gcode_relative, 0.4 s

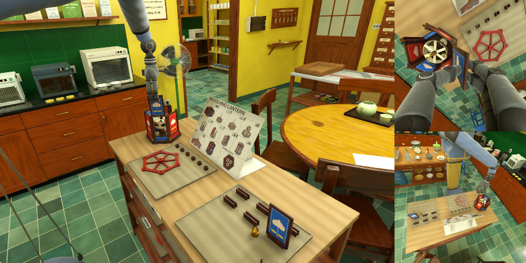R 827 6 288, -3 -5 -100, -60 -80 6, 0, tips 0 -7 173, 15 14 179, -15 14 179. Base. Camera 307 -1088 679, 52 72 -45, 80 -60 -5

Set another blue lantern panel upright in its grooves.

G91 G1 X12.6 Y18.8 Z-2.0 A-8.1 B6.2 C-0.5 S0.0
M100 (base) 0.0 -0.1 -0.1
